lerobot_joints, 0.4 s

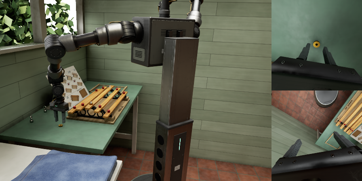R joints -21 146 38 117 -63 45 159, 429 -317 562, 0 0 -100, 0 100 0, 110. L joints 62 72 -119 87 -35 -6 50, 320 579 26, 0 0 -100, 82 58 0, 44. Torso joints 935. Base. Camera -1010 918 642, 79 -54 -30, -56 -83 3
{"right_j1.pos": -21.4, "right_j2.pos": 146.4, "right_j3.pos": 38.0, "right_j4.pos": 117.0, "right_j5.pos": -62.6, "right_j6.pos": 44.7, "right_j7.pos": 158.6, "right_grip.pos": 100, "left_j1.pos": 62.4, "left_j2.pos": 71.6, "left_j3.pos": -118.6, "left_j4.pos": 87.3, "left_j5.pos": -35.1, "left_j6.pos": -6.3, "left_j7.pos": 50.2, "left_grip.pos": 40, "t1.pos": 935.0, "forward.pos": 0.0, "left.pos": 0.0, "turn_left.pos": 0.0}

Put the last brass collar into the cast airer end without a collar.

{"right_j1.pos": -21.4, "right_j2.pos": 146.3, "right_j3.pos": 37.9, "right_j4.pos": 117.0, "right_j5.pos": -62.6, "right_j6.pos": 44.7, "right_j7.pos": 158.5, "right_grip.pos": 100, "left_j1.pos": 62.1, "left_j2.pos": 71.3, "left_j3.pos": -118.5, "left_j4.pos": 87.2, "left_j5.pos": -34.9, "left_j6.pos": -6.4, "left_j7.pos": 50.8, "left_grip.pos": 40, "t1.pos": 934.9, "forward.pos": 0.0, "left.pos": 0.0, "turn_left.pos": 0.0}
